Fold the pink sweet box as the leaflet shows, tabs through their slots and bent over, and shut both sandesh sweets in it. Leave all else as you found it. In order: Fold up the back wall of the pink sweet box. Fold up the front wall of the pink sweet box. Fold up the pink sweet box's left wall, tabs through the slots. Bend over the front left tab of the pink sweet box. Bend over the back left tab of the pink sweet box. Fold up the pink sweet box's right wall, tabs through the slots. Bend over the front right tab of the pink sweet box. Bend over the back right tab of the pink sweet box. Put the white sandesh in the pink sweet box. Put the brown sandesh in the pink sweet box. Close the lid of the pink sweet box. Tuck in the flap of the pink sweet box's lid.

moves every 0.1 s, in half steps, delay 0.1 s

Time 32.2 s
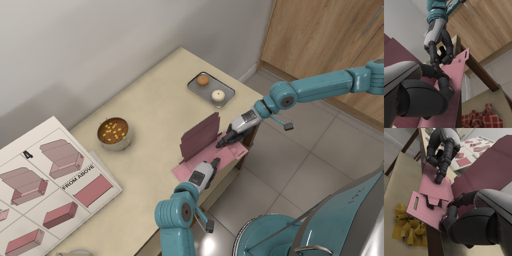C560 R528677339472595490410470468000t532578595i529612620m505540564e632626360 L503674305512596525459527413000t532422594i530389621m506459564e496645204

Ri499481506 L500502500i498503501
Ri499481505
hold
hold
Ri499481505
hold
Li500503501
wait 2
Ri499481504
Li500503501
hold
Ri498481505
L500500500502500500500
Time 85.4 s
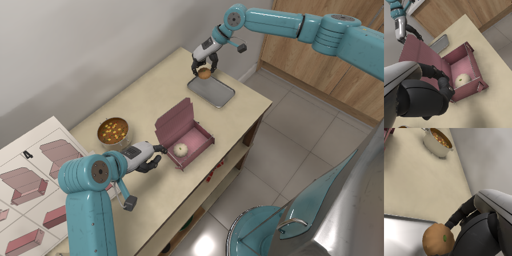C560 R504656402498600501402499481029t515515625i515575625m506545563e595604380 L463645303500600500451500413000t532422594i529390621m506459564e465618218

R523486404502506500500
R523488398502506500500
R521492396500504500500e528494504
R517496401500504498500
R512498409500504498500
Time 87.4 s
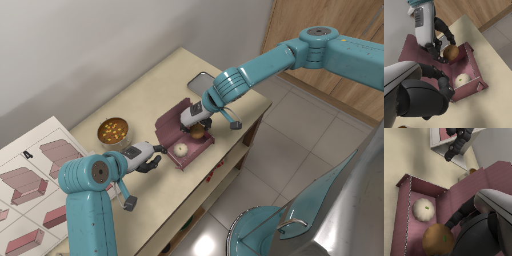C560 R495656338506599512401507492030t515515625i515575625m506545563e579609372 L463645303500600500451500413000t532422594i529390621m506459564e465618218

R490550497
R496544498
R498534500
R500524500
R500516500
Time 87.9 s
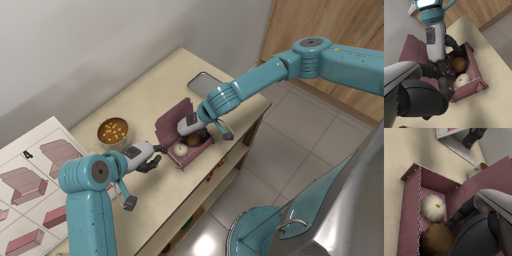C560 R493667337506599513401507493030t515515625i515575625m506545563e578614368 L463645303500600500451500413000t532422594i529390621m506459564e465618218

hold
R502504500
hold
R500500500
Rt500509499i501492499
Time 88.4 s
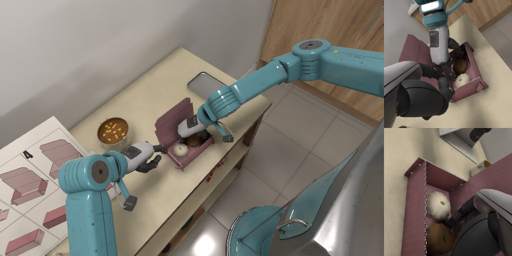C560 R493669337506599513401507493030t515515625i515575625m506545563e578615368 L463645303500600500451500413000t532422594i529390621m506459564e465618218

Rt500503500i500497500
Rt500499500i500501500
Rt500499500i500501500
Rt500498500i500502500
Rt500498500i500502500
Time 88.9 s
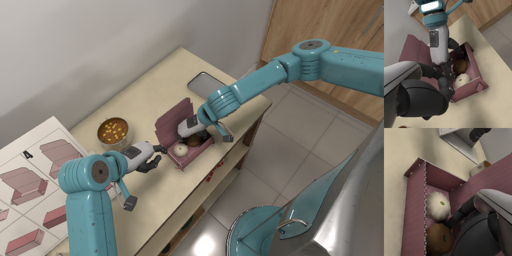C560 R493669337506599513401507493032t515514625i515577626m506545563e578615368 L463645303500600500451500413000t532422594i529390621m506459564e465618218

Rt500497500i500503500
Rt500499500i500503500m500499503
Rt500501500m500499507
Rm500498507
R500496500m500500506 L500494500
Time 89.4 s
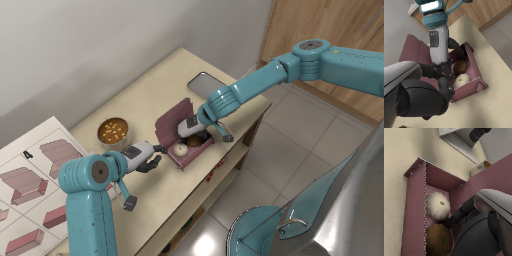C560 R493669337506599513401507493035t515512625i515580626m506544568e578615368 L463645303500600500451500413000t532422594i529390621m506459564e465618218

R500478500m500500505 L496468496500498500500
R502456500 L489438493500496500500
R510438503 L487428493500496500500
R523430508 L490434495500496500500
R548446521496498502500e546470535 L492446499500494500500
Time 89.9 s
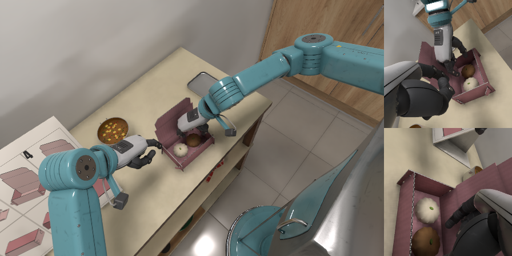C560 R494659338506599513401507493034t515513625i515580626m506543574e578612370 L461633302500600500454500411000t532422594i529390621m506459564e463614219

R569470535492496503500 L492458505
R584484548490496503500 L491472513
R584486554490494501500 L486480525500502500500
R568482561492486497500 L477486538500506500500
R553476569493476490500 L469488552500506500500
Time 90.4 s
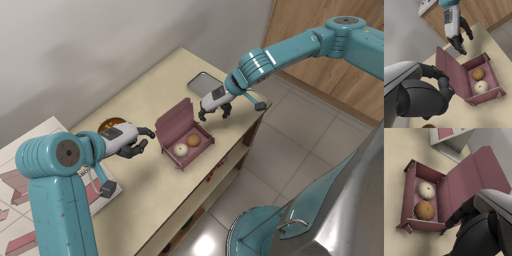C560 R513651349503600506401504488034t515513625i515580626m506543574e598607380 L458624306500600500455500411000t532422594i529390621m506459564e461609224

R536468582493474488500 L464494565500506500500
R522464583495474488500 L464496567500506500500
R510474553498484494500 L479498544500504502500
R503490518498494498500
L498500500
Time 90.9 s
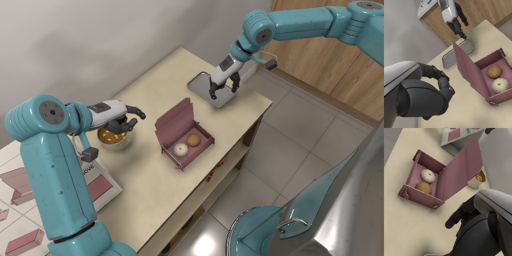C560 R520644366509600503405510469034t515513625i515580626m506543574e608599383 L451622319500600500450500413000t532422594i529390621m506459564e461603241

hold
hold
hold
hold
R500500500 L502500498
hold
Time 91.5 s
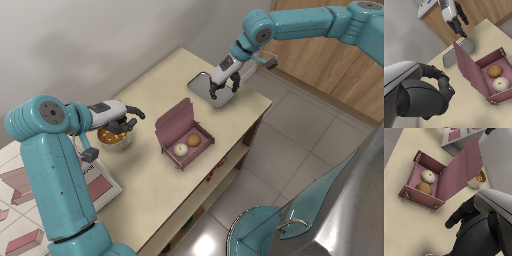C560 R520644365510600503406510469034t515513625i515580626m506543574e608599383 L451622319500600500450500413000t532422594i529390621m506459564e461603241

L502498500
hold
hold
hold
Rt505503500i500504500m500500502
Rt530518498i501515499m499503518
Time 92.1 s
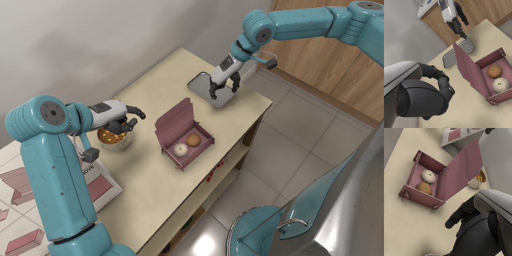C560 R520644365509600503406510469034t515513625i515580626m506543574e608599383 L451622319500600500450500413000t532422594i529390621m506459564e461603240

Rt550541486i505542488m498528545
Rt548561468i507553477m497579544
Rt520569455i509542477m499599514
Rt490557460i507520486m500583482
Rt485531478i505507493
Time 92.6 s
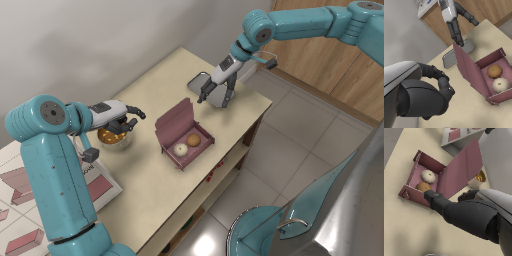C560 R520644365510599503406510469036t573582589i523637604m504629620e608599383 L451622319500600500450500413000t532422594i529390621m506459564e461603240

Ri502501499m501512490
Rt496497506i502493506m500477515
Rt493488514i502482515m501419518
Rt485482517i503477516m501393479
Rt478482513m501419442
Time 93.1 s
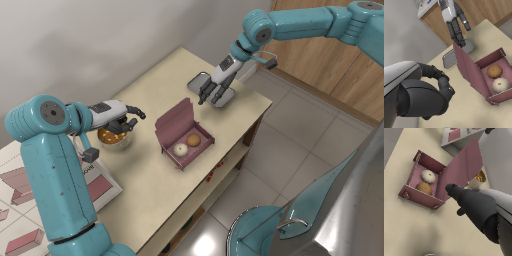C560 R520644365509600503406510469003t554595585i528628611m505598626e608599383 L451622319500600500450500413000t532422594i529390621m506459564e461603240

Rt481487508i501489506
Rt489496500i500492504m500496473
Rt497498499m500500493
Rt500497500
L515508515
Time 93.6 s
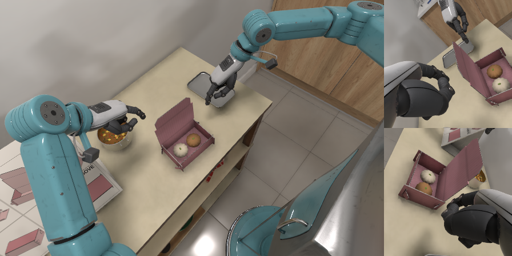C560 R520644365509600503406510469000t533581593i529610621m505540565e608599383 L451622319500600500450500413000t532422594i529390621m506459564e461603240

Rt500497501 L539522545
Rt499499500 L554528560
L554522552
L550512531
L547508511
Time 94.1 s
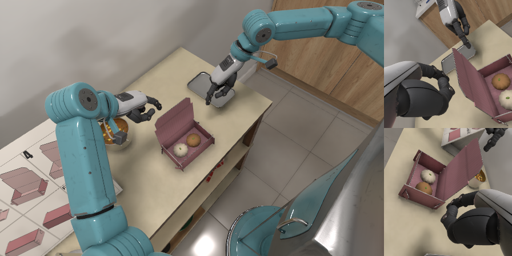C560 R520644366510599503406510469000t533578594i529610622m505540564e608599383 L462627330500600500450500413000t532422594i529390621m506459564e464606247

R484504503 L543506491502500498500
R457510511502500498500 L540508471504498496500
R440514506 L541516455508496495500
R441516492 L546528445510496495500
R448516477500498500500 L552540440510496493500e502546416
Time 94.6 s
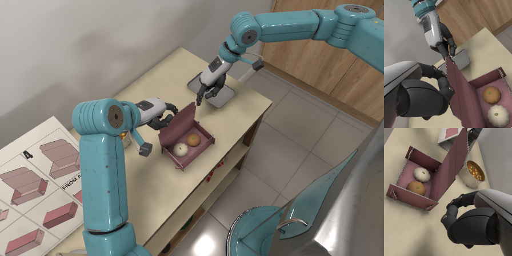C560 R511647366511599504406511469000t533578594i529610622m505540564e600600382 L474630324502600504452504412000t532422594i529390621m506459564e465613241

R454516469500498498500e449502487 L552552440510494493500
R457516461502498498500e451500485 L548566443510494493500t500501501
R459516455502498498500e453504481 L543576449512494493500
R462516444502496498500e454508479 L537588459512494493500
R468518436e456508479 L530600468512494493500t500501501
